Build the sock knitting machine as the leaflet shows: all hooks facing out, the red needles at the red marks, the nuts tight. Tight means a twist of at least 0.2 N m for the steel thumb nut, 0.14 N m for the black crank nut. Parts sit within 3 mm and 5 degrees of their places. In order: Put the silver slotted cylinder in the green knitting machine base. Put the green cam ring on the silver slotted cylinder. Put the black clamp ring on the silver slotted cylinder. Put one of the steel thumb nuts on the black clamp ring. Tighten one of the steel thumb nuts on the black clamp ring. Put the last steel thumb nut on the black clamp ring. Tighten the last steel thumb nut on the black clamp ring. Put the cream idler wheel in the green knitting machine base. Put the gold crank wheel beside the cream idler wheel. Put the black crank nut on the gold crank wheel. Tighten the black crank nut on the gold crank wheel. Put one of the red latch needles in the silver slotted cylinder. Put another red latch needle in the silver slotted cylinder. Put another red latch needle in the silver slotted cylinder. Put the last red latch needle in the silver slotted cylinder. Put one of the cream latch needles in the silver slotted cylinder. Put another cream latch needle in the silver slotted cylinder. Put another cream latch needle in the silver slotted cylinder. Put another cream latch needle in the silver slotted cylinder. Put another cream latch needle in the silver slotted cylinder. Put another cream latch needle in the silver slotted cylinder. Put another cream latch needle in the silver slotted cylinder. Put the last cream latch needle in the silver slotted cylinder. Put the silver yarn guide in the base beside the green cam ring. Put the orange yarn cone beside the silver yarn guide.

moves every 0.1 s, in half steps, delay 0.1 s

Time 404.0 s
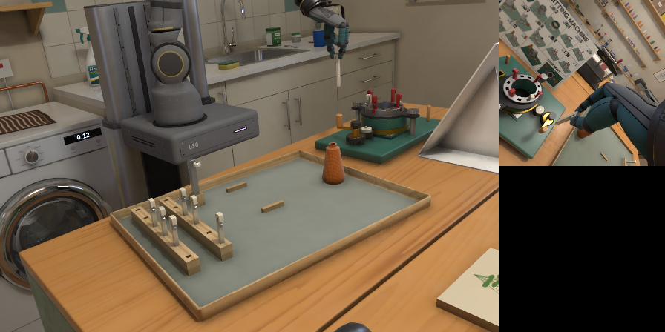C521 R549540533503600498571497430002t513529604i513548606m506538554e452473552

R586562561500440498500
R567582544500448498500
R542586526500462498500
R523574511500474498500e538516506
R510550501
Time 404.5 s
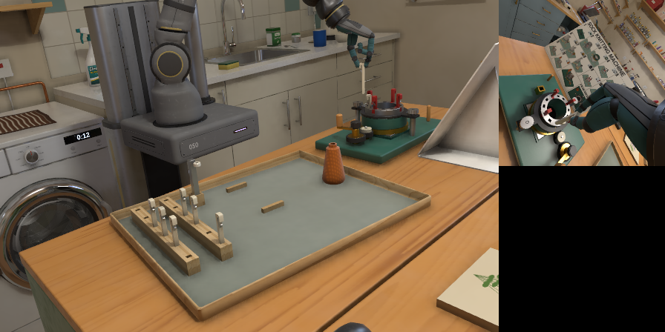C521 R565551545503600497593496464002t513529604i513548606m506538554e465477553

R502528500
hold
R500506498502498500500
hold
hold
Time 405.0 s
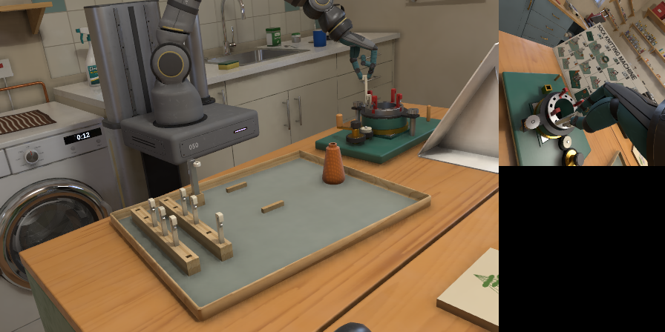C521 R566557546504600498595496470002t513529604i513548606m506538554e468478554

R500500498500500500500
hold
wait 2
R504500498
R508498498
R508498498498502498500
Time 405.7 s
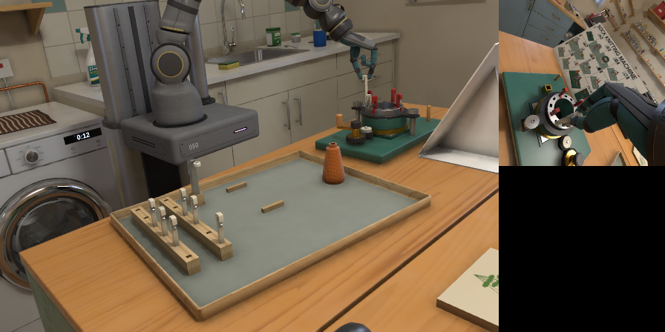C521 R566557545504600498595496470002t513529604i513548606m506538554e468478554

hold
hold
R500502500500500500500
hold
hold
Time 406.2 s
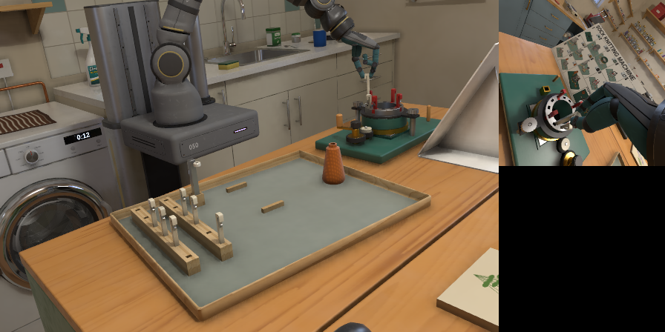C521 R568557545504600497595495469002t513529604i513548606m506538554e469478554

hold
R500512498
R500520498502498502500
R500520498
hold
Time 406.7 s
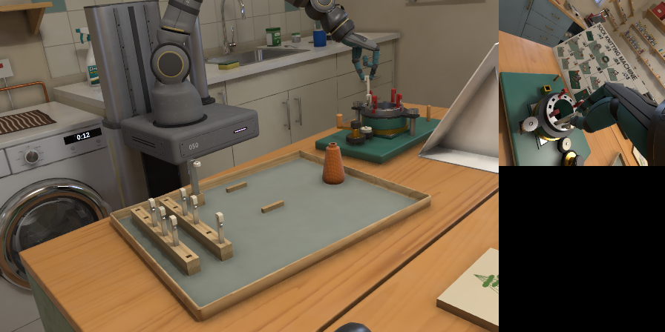C521 R568558545504600498595496470002t513529604i513548606m506538554e469479554

R498506500
hold
hold
hold
R502514500
